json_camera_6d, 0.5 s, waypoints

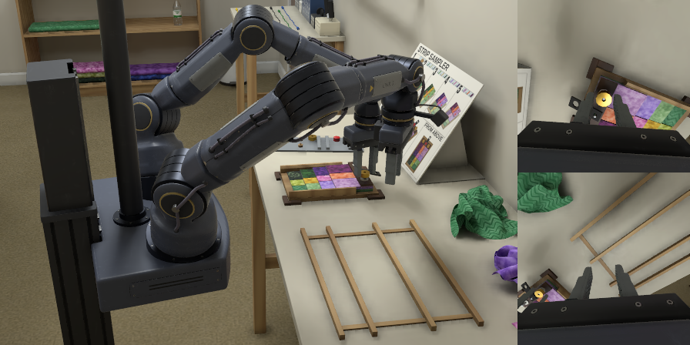R 288 4 1402, 2 90 43, -41 40 -82, 37. L 270 -7 1666, 1 90 43, -91 19 -36, 32. Base. Camera 1629, -1 -90 -43
{"right": {"position": [0.288, 0.004, 1.402], "rotation": [0.912, 0.166, -0.375, -0.410, 0.402, -0.819], "gripper": 0.037}, "left": {"position": [0.270, -0.007, 1.666], "rotation": [0.406, 0.390, -0.826, -0.914, 0.187, -0.361], "gripper": 0.032}, "base": [0.000, 0.000, 0.000]}

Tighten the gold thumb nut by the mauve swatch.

{"right": {"position": [0.287, 0.003, 1.402], "rotation": [0.912, 0.165, -0.376, -0.410, 0.402, -0.819], "gripper": 0.037}, "left": {"position": [0.270, -0.007, 1.665], "rotation": [0.388, 0.394, -0.833, -0.922, 0.179, -0.344], "gripper": 0.019}, "base": [0.000, 0.000, 0.000]}
